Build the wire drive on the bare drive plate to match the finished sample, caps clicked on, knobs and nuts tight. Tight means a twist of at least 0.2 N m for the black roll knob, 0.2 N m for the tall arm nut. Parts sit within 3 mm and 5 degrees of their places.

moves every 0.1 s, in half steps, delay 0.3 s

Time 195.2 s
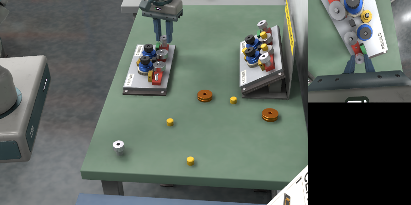C537 R498688570501600501419500558024e425580554

R500500500500500500500
hold
hold
hold
R503498499498450499510
R503498499499400497509
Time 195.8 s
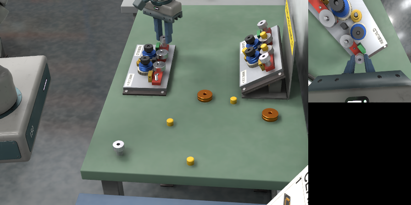C537 R498688570501600501423500563024e425580554

R503498499500376500500
R499500497500374500500
R500500500498374499500
R498500499498374499500
R498500499500374500500
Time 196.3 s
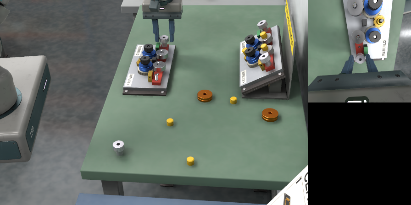C537 R498687570501600501400501491033e429576548

R500500500500376500500
R500500500500376500500
R500500500498376499500
R500500500500374500500e521494469
R500498500500374500500
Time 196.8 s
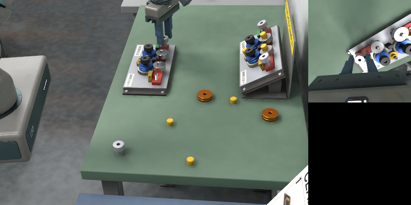C537 R498687570501600501474501403033e436573539

R498500499500374500500
R499500497498376499500
R499500497498376499500
R500500500500376500500
R500500500500374500500
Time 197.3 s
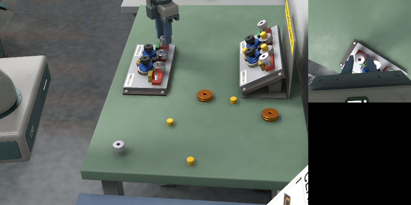C537 R498687569501600501567500426033e442572530

R500500500500374500500
R497500501498376499500
R500500500500376500500
R500500500500374500500
R501500498500374500500
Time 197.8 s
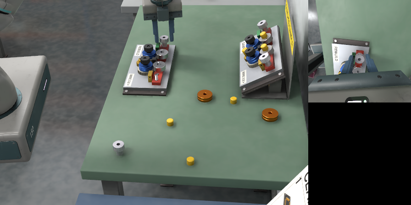C537 R498687570501600501596499527033e449573521

R498500499500376500500
R500500500500376500500e522512472
R500500500500376500500
R499502502500382500500
R500500500500424500500
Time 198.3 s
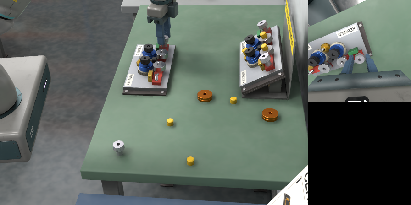C537 R498687569501600501508499600033e455576513

R500500500500470500500
hold
hold
R500500500500548500481
R499500497500596500500
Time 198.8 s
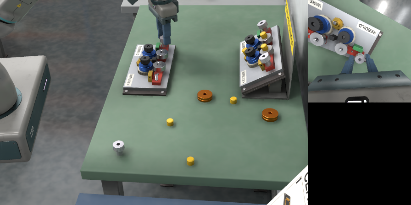C537 R498687570501600500464500593033e459578509

R500498500501620498500
R500498500500622500500
R500498500500622500500
R500498500500622500500
R500498500500620500500
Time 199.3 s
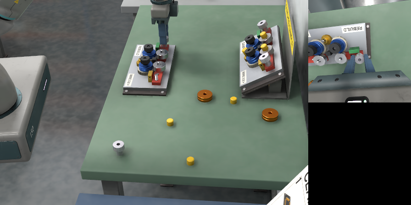C537 R498687570501600501537499593024e454575514

R500498500500620500500
R500498500500622500500
R500498500500622500500
R500498500500620500500
R500498500500620500500
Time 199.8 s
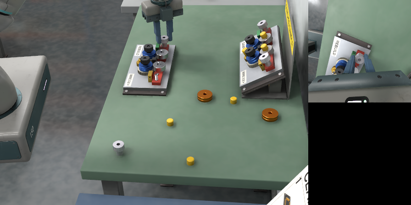C537 R498688570501600501599499512024e448573523

R501498498500622500500
R501498498500622500500
R501498498500622500500
R501498498502622501500e472502538
R501498498502620501500
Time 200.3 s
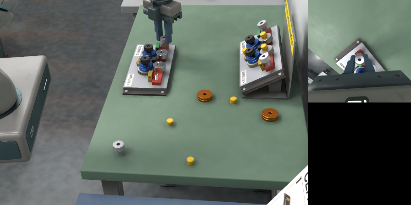C537 R498688570501600500549500413024e442572531

R501498498500620500500
R503498499500622500500
R503498499500618500500
R503498499500598500500
R503498499500578500500
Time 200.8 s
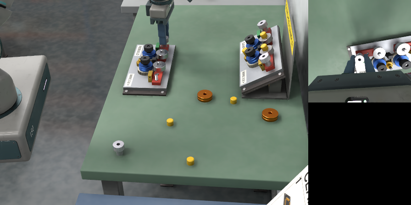C537 R498688570501600501447501415024e435574540

R503498499501566498500
R503496499501564498500
R503496499500564500500
R503496499500562500500
R500500500500500500500
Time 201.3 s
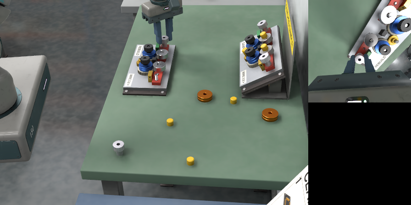C537 R498688570501600501408501461024e431575546

R500500500
hold
hold
hold
R501500498500504500500
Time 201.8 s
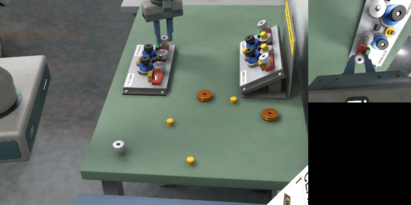C537 R498688570501600501404501472024e430576547

R501500498500532500500
R501500498500562500500
R501500498500574500500
R502500501501566498500
R502500501501540498500
R502500501500516500500
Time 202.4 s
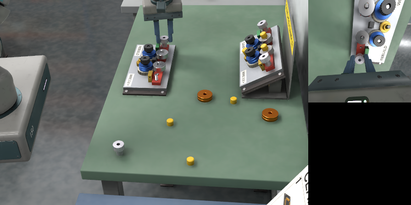C537 R498688569501600501400501506026e429577549

hold
hold
R501500498501500498515
hold
R500500500500498500500
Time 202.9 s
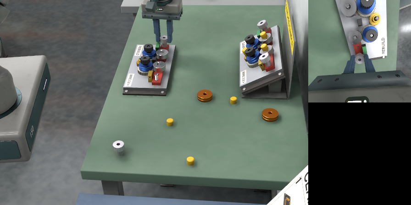C537 R498688570501600501403501524025e428578551

hold
R500496500
R498476499
R498456495500498500500
R493456469500488500500
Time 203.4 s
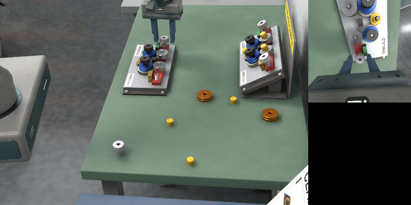C537 R498688570501600501403501523040e428578551

R486470438500474500500
R477484407500458500500
R471490388500450500500
R469494378499446502500
R468498375499444502500
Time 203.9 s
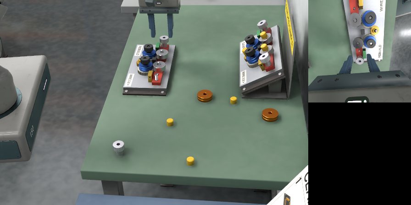C537 R495679559501600501400501506040e425568542

R470500376498444499500
R469500378498444499500
R469502378499444502500
R470504376499446502500
R470504376500446500500
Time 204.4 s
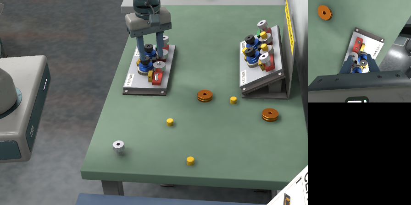C537 R487679527501600501409502459040e425557522

R469504378498444499500
R469506378498444499500
R471508379500444500500e504492441
R469510378500444500500
R470510381500446500500
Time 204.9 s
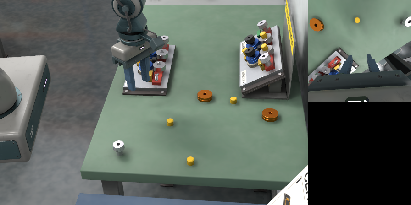C537 R480680496501600500439501421040e425552503

R472512386498448499500
R475514395498452499500
R480516421500462500500
R487516445500476500500
R494510472498488499500
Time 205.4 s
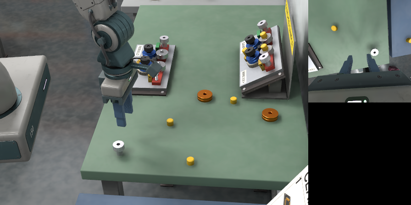C537 R472683466501600501481501402040e427551487

hold
hold
R500500500500500500500
hold
hold
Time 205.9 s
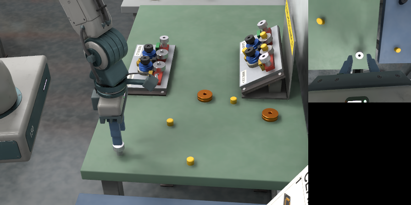C537 R470685458501600500493500400040e429552483

R497514501
R493528502500502500500
R493536502
R496534500
R497528501
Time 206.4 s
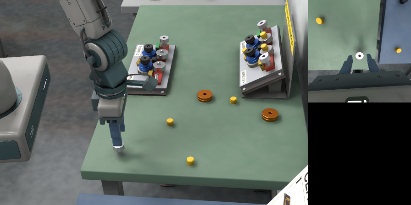C537 R470688458501600501492501400040e431553482

R500520500
hold
R500502500
hold
hold
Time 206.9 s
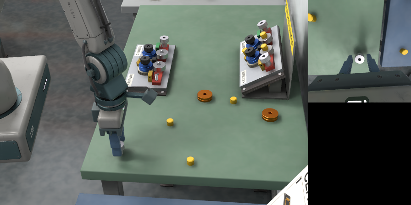C537 R469694458501600501492501400040e436556480

R500500500500500500477
hold
hold
hold
R500486504500498500500
R504460512500492500492
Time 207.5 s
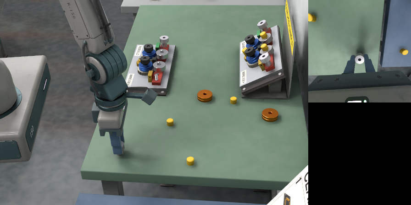C537 R469694459501600501492501400025e436556480

R513442537500474500500
R526442575500448500500
R536452605499430502500
R540464617499420502500
R540476621500418500500
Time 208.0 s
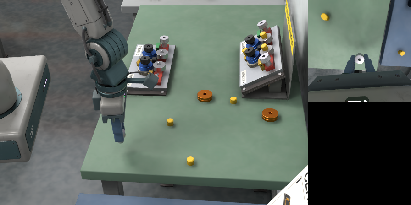C537 R472685466502600501510501401024e428552485

R542484622501416498500
R541488624501416498500
R543492625502416501500
R541500619502418501500
R539506612501422498500
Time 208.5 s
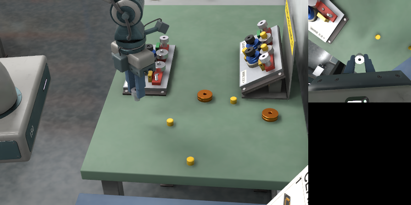C537 R482678497501600500574499433024e426551494

R531514594501436498500
R521520566501456498500
R512522535503476499500
R504512512
R501502503500498500500
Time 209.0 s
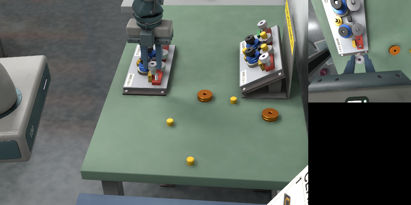C537 R491680523501600500599499487024e435556502

hold
hold
R501500498
R500502496501500498500
R499504497
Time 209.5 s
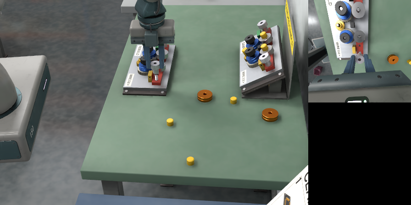C537 R492682525501600501600499492024e437558502

R501508498
R500510500
R500512500
R500512500
R500512500
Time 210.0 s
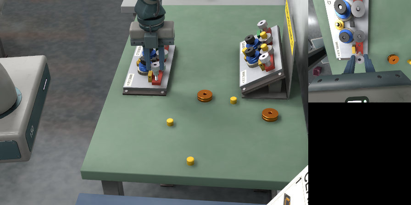C537 R492683525502600501600498492024e437558502

R500512500
R500510500e503504510
hold
hold
hold
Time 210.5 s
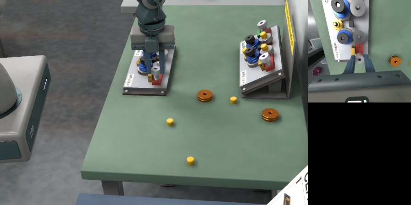C537 R492686525502600501600499492025e439559503

R501500498500546500500
R501500498500590500500
R501500498500612500500
R500500500500614500500
R500500500500614500500
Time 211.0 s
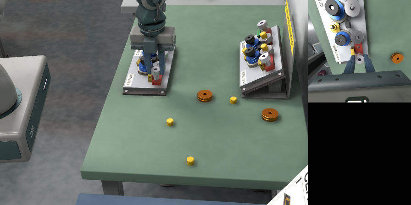C537 R492686525502600501593499463024e438559506

R500500500502614501500
R500500500502614501500
R500500500502614501500
R501500498502614501500
R501500498502614501500e488508541
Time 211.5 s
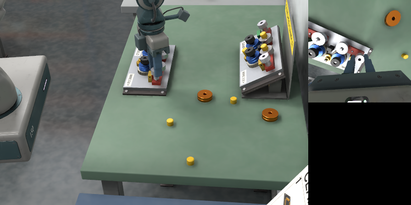C537 R492686525502600500508500400024e435560515

R501500498502614501500
R503500499503612499500
R503500499503612499500
R503500499502614501500
R503500499500614500500
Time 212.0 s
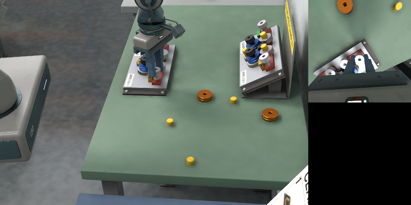C537 R492687525501600501420501440024e432562525

R503500499500614500500
R503498499500614500500
R503498499500614500500e483522549
R503498499500614500500
R503498499501606498500
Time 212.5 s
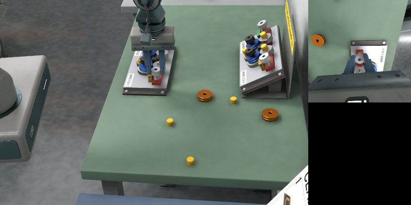C537 R492687525501600501403501526024e429566535

R503498499501570498500
hold
hold
hold
R500500500500500500500
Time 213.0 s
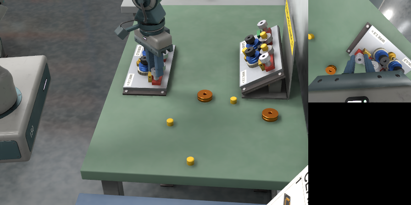C537 R491687525501600500444500583024e426570543

hold
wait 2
R503500499500450500510
R503500499498400499509
R503500499498376499500
R500498500498374499500
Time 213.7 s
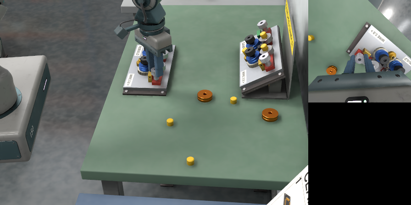C537 R491687525502600500443501582024e427569542

R499498502500374500500
R498500499500374500500
R501500498498374499500
R500500500498376499500
R499500502498376499500e512490464
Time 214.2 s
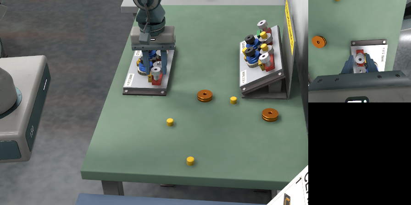C537 R492687525502600501401502487033e431563529

R500500500500376500500
R498500499497374501500
R499500497498374499500
R500500500498376499500
R500500500500376500500
